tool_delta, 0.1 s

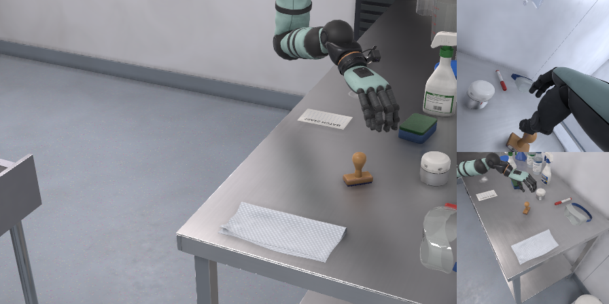R 317 727 1380, 15 91 -39, 32 -42 -85, 57, tips 15 11 125, 24 83 126, 5 83 125, -14 83 122, -36 84 110. Base. Camera 861, -1 50 87, 100 2 0

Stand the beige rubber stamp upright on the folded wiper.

R491495505500499502500t500500500i500500500m500499500r500500500l500499500
